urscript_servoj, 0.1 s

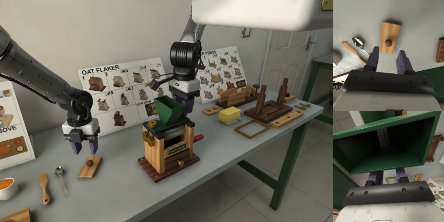R joints 83 5 -132 117 -119 57 -146, 286 -6 1052, 0 0 -100, 100 0 0, 32. L joints 70 43 -128 93 -116 41 -149, 412 298 936, 0 0 -100, -59 -81 0, 44. Torso joints 703. Base. Camera -189 381 1349, 74 -50 -45, -56 -83 -1
servoj([1.4466, 0.0816, -2.3016, 2.0386, -2.0847, 0.9986, -2.5495]) # right
rq_move(169) # right
servoj([1.2173, 0.7555, -2.2371, 1.6156, -2.0240, 0.7194, -2.6064]) # left
rq_move(135) # left
set_torso([0.703])
set_base([0.000, 0.000, 0.0000])

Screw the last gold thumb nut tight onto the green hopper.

servoj([1.4375, 0.0807, -2.3053, 2.0313, -2.0940, 0.9966, -2.5463]) # right
set_base([0.000, 0.000, -0.0001])
